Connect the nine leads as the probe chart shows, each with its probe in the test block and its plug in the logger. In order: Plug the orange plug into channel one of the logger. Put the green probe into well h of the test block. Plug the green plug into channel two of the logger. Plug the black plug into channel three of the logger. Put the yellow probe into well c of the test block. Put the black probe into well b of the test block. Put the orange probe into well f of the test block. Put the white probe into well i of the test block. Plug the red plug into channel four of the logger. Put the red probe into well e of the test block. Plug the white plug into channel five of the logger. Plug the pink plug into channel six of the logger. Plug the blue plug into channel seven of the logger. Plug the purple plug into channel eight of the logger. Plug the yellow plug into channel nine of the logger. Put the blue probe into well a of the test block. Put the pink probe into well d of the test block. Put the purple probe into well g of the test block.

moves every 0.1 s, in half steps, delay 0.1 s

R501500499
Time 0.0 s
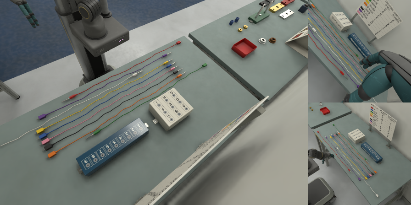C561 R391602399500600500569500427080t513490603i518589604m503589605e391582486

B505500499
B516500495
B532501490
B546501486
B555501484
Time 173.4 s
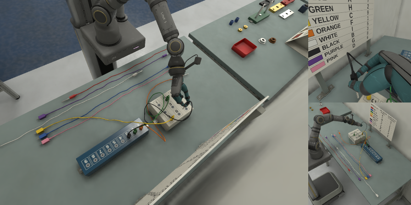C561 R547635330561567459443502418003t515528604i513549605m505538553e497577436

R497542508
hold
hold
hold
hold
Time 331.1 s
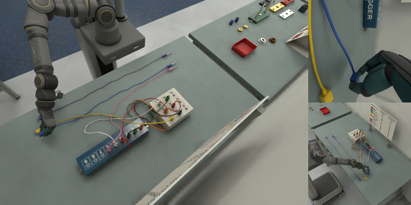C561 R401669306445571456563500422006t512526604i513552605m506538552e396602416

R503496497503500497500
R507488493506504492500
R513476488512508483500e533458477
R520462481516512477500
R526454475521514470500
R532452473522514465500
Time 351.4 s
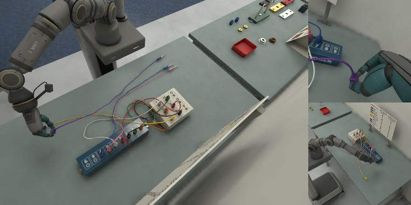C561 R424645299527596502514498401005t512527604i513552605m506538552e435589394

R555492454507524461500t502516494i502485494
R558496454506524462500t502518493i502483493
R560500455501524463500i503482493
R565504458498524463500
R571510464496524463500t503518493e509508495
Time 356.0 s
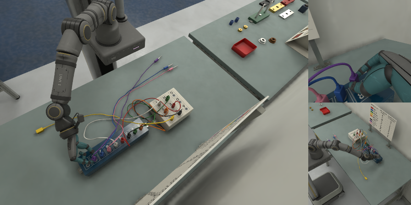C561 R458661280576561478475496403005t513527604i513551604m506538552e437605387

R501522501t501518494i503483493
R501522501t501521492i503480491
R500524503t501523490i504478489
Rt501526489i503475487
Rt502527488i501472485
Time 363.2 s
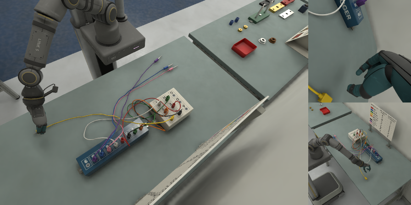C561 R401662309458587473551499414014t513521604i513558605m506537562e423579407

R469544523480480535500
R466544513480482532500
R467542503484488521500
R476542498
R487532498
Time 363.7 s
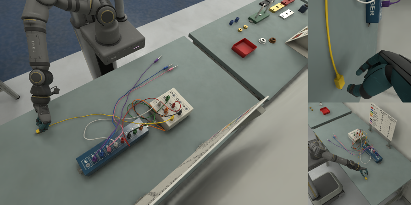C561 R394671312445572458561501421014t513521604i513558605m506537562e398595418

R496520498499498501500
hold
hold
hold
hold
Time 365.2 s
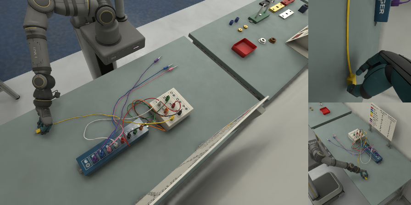C561 R393678312445571457562501421014t513521604i513558605m506537562e395602418

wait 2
Rt500502500i500499500
R503502500
Rt500509498i501492498m500500499
R503502500t500501500i500497500m499500500
Rt501505499i501496499
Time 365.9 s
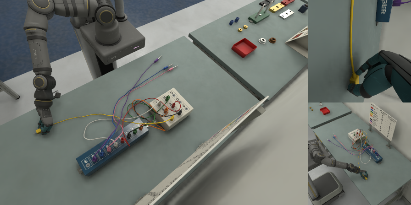C561 R393678312445571457562501422007t513526604i513554604m506537562e395603418

Rt501506498i501496499m500500497
Rt501505499
Rt501506498i501494498
Rt501508498i501491498m500500497
Rt501510497i501490497
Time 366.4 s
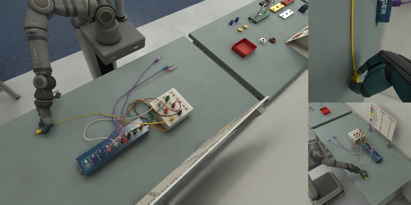C561 R393678312445571457562501422005t513528603i514553604m505537559e395603418

Rt501512496i502488496m500500497
Rt501513495i502486495
Rt501514495m500500498
Rt501515495i502484495m500500498
Rt502515495
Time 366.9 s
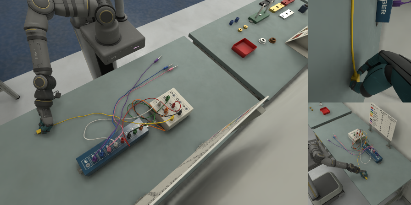C561 R393679312445571457562501422004t513528603i513553604m505537555e395603418

R500496500t502511497i502489497m500501498
R501486499t501513496i502487495
R503474500t501511496i502489496
R507462502t501505499i501495499
R511456506
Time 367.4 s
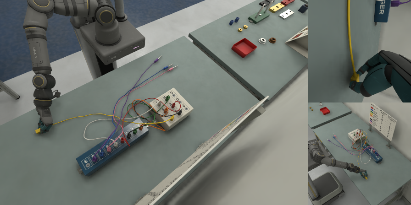C561 R393675312444571457562501421005t513528604i513553604m505538553e396600419

R517452509
R517458509t500507498i500492498
R512472508
hold
R503496500
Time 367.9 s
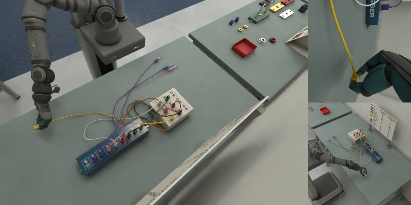C561 R396668314444571457562501422005t512527604i513553605m505538553e398593420

hold
hold
R507494496504504496500
R514486492509508489500
R520480487512512481500
R525482485515514478500
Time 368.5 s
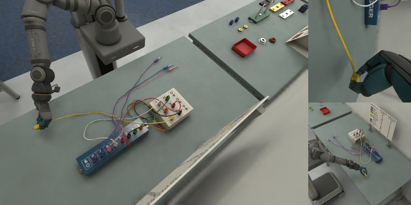C561 R397667313446574460560501420005t512527604i513553605m505538553e403588417

R522474480514516476500
R524462475512518475500e664438427
R522448471512520472500t501511497i502489496
R526446473515522469500t501513496i502487495
R528454474520522468500t501511497i502490497
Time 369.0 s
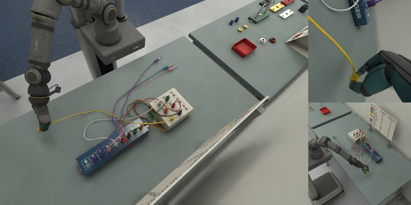C561 R402662309458586473551498414005t512528604i513552605m505538553e431578404

R532460473521522467500
R535468470522524465500t501508498i501493498
R536472469520524462500
R538474470514524462500
R538478470510524461500
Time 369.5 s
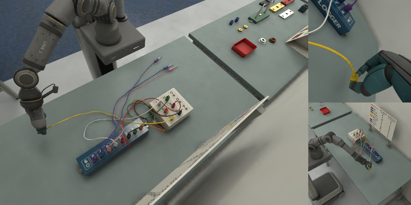C561 R409655304478597491537500407005t512527604i513552605m505538553e441583397

R539480472507524461500
R541482470507524458500
R542480472506522459500t502509498
R541480470506522459500t502511497i502490497
R541480470506522459500t502513496i502488496
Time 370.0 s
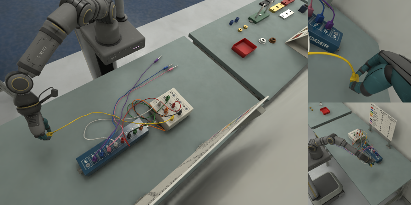C561 R418651298505600498520498402005t512527604i513552605m505538553e440588393

R541484470506522459500t502515495i502486495
R541486470506524459500t502517494i502484494
R544490470506524459500t502518493i503482493
R546494471506524459500
R548498469503522459500
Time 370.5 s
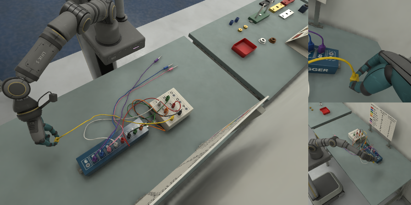C561 R428648292533594500503499400004t512528604i513552605m505538553e438595390

R551500466497522459500
R552502465491524461500
R555504465487526463500t502513495i503486495
R556508464486526464500t501507498i501492498
R556510464483526464500
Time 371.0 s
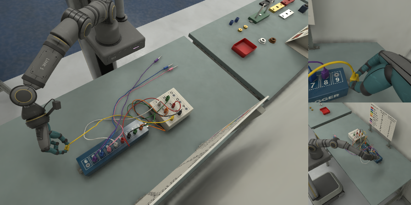C561 R439648285557582489486497401004t512528604i514552605m505538553e439597389

R557516461484526465500
R558520462483526467500e500510497
R551530466488520476500
R539538472
R525532482
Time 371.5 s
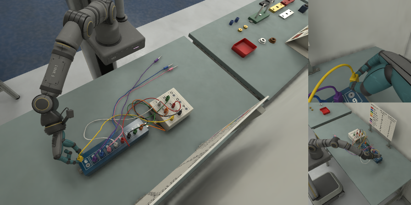C561 R451651277570565471469492405005t512527604i513552605m505538553e440600388

Ri501493498
hold
hold
hold
hold
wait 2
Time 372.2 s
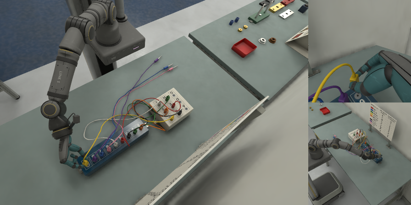C561 R453655275570564470468491406005t512527604i513552605m505538553e441603387

hold
R497506500503500497500
R496512498506500497500
R494518497509500497500
R496518496507500499500
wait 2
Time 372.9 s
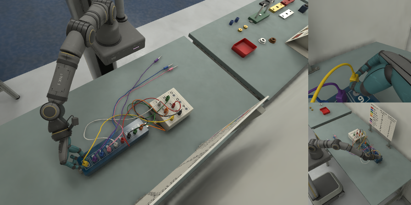C561 R452658275571565473468496405005t512527604i513552605m505538553e441606386

R500502500
hold
hold
R500502500
R501504501
R501506501
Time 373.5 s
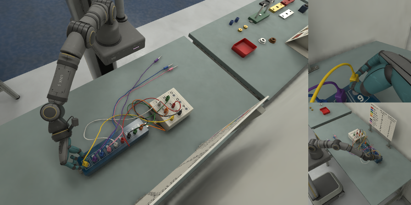C561 R452658275571565473468496405005t512527604i513552605m505538553e441607386

R499508501
R499510501
R499512501
R501510501
hold
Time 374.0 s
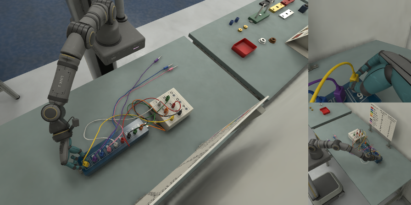C561 R452660275571565473468496405005t513527604i513552605m505538553e440608386

Rt501509497i502491497
Rt501511496i502489496
Rt501513496i502487496
Rt501515495i502486495
R501504499t502523491i504478490
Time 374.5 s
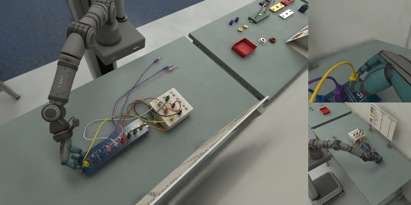C561 R452661275571565473468496406004t513528604i513552605m505538553e440608386

R504512496t503528487i505473486
R507518496t503528486
R506522497t503529486i506472485
R503522497
R501524499
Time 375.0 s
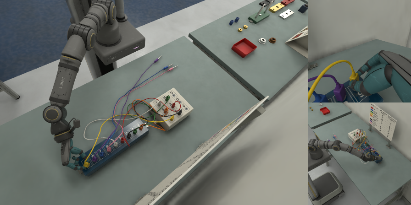C561 R452662275571564472468496406003t515529604i513552604m505538553e440610385

R503524500
hold
hold
Rt499529486
hold
hold
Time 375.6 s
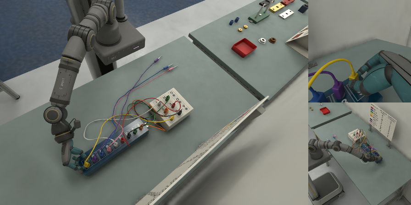C561 R452664275571564472467495406003t515529604i513551604m505538553e440611385

R504516499
hold
R504518499
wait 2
R506508497
R504502496t498523490i504478490
R504500496t499508498i501492498
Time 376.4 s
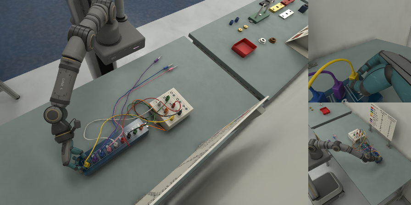C561 R452664275571564472467495406003t515528604i513551604m505538553e440611385

Rt501500500i500501500
Rt501499500
Rt501499499i500502500
Rt500499499i500502500
Rt500498499i500504500
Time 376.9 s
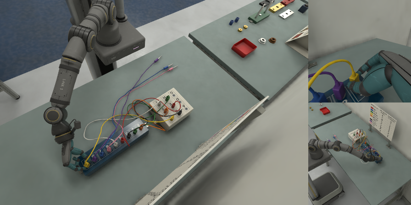C561 R452664274571565473468496405008t516525604i513553605m505538553e441611385

Rt500498500i500502500
R500498500i500499500
R494492500t499497500i500499500m500499503
R486482499t498498500i499501500m500500505
R475470499i500503501m500500505
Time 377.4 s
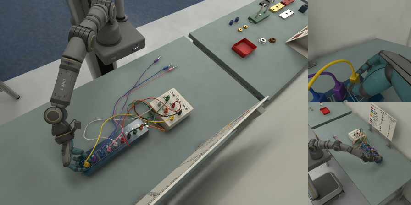C561 R452663274571565473468496405011t515522604i513555605m505537554e440611385

R465460500m500500504
R459452500
R456448500m500500502
R462454500m500500502
R470464500
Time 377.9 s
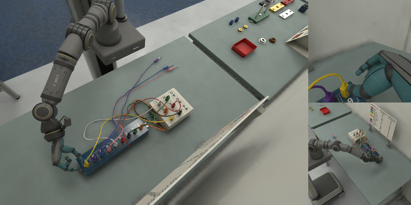C561 R445655274571565473468496405014t514521604i513558606m505537559e438609386

R482478501t499500501m500500502
hold
hold
Rm500500501
hold
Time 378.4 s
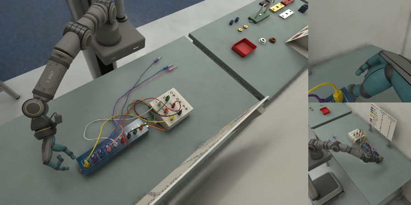C561 R441651274571565473468496405014t513521605i513558606m505537562e437609386

hold
R499490501497506497500
R497478503496514496500
R495460510493526490500
R495450515492536488500e506398533
R496446523492542488500
R498448530493544490500t500501500
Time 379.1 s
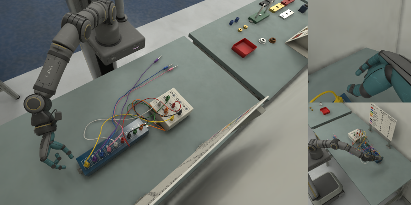C561 R440645275570559460454494412014t513521605i513558606m505537562e438594390

R508454544497544491500
R522462562502544493500i499499500
R534468578507544496500
R542474586511544498500
R546474591517544498500i500499500
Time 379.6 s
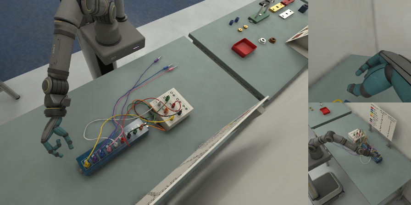C561 R443636285557555439429497430012t513522605i512557606m505537562e449575402

R553476592520544498500
R558478594526542498500
R562480596527538497500t500501500
R562482596530536497500
R562484596531534495500e565484582
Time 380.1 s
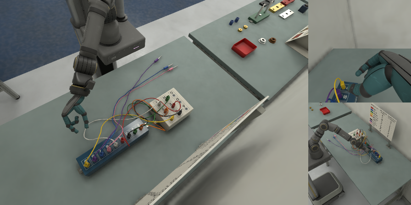C561 R453633304540565435412508454012t513522605i513557606m506537562e472567419

R559488595534532496500
R556488595536532494500i500499500
R556490595537528493500
R559492595539526491500
R559496593539524491500
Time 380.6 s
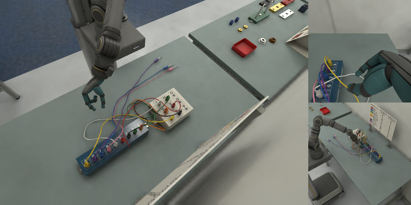C561 R465632325530578446405521477011t513522605i513556606m506537562e477563433

R558500591540524490500t500501500
R553504590540524490500
R553506590540524490500
R552506588539522489500
R551506587539520489500
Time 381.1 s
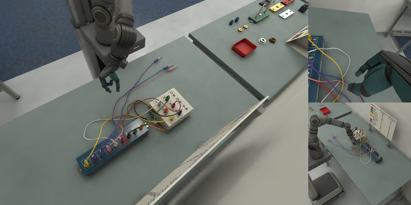C561 R476634345529589464405531500010t513523605i513556606m506537562e474561438

R551508584540520487500
R554514581541520489500
R559518579541522489500
R562522576543522490500
R565526576541522492500
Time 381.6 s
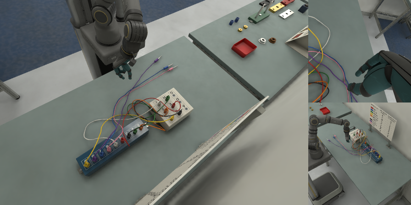C561 R487637364533593486410536523010t513523605i513556606m505537562e475561438

R570532575541520492500
R574538576541520492500
R574542576541520492500
R574546573541520492500
R575548572541520492500
